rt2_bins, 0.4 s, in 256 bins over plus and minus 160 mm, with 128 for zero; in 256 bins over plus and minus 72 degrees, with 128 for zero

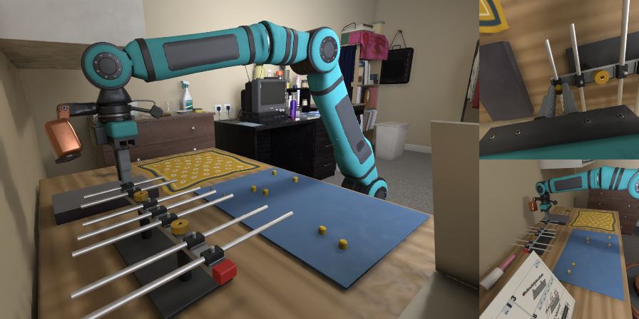R 857 -327 125, 0 0 -100, 19 98 0, 14. Base. Camera 1112 200 303, -75 -60 -27, -62 79 -3

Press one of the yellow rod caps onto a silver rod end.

0 127 127 129 128 128 128 255 128 128 128
